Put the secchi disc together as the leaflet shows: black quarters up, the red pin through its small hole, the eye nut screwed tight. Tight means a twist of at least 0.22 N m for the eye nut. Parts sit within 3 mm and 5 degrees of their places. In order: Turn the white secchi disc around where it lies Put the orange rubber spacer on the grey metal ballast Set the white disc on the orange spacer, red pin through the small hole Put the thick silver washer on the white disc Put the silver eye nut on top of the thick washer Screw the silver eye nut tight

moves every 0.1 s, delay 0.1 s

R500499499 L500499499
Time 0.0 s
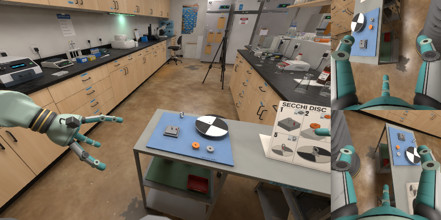C533 R592564295436559549564505577142t500418647i571541647m429541647e640582221 L452579327571567521520509402142t500582647i571459647m429459647e362550265

B503501501
B511502503
B521504507
B532507510
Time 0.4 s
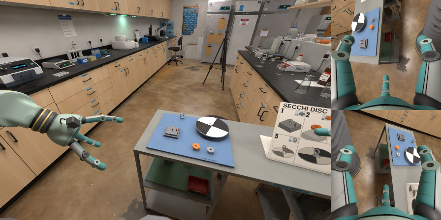C532 R592564295436559549564505577142t500418647i571541647m429541647e641582223 L453578328571567521520510402142t500582647i571459647m429459647e363550268

B542510513
B549511515
B554512517
B557513517
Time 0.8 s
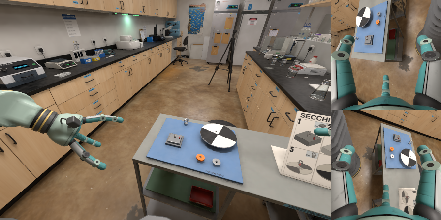C533 R592565295436559549564505577142t500418647i571541647m429541647e640582221 L452579328571567521520509402142t500582647i571459647m429459647e362550266

B557513518
B556513518
B553512517
B547510514
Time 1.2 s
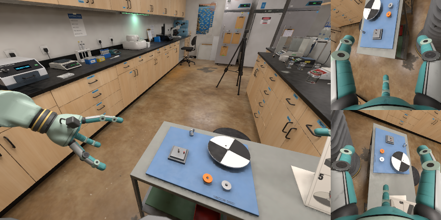C533 R592565295436559549564505577142t500418647i571541647m429541647e640582217 L452579327571567521520509402142t500582647i571459647m429459647e362550262

B539508512
B530507509
B520504506
hold
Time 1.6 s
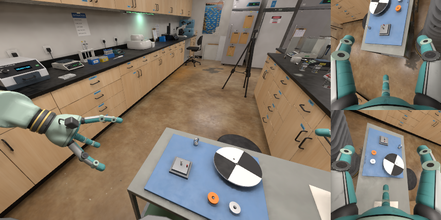C533 R591564294436559549563505577142t500418647i571541647m429541647e640582218 L452579326571567521520509402142t500582647i571459647m429459647e362550262

hold
hold
hold
hold
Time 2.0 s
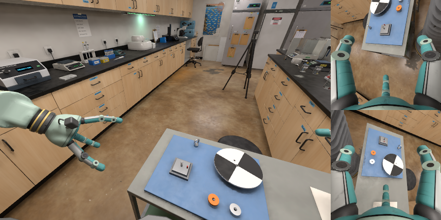C532 R592564295436559549564505577142t500418647i571541647m429541647e640582222 L452578327571567521520510402142t500582647i571459647m429459647e362550266

hold
hold
hold
hold
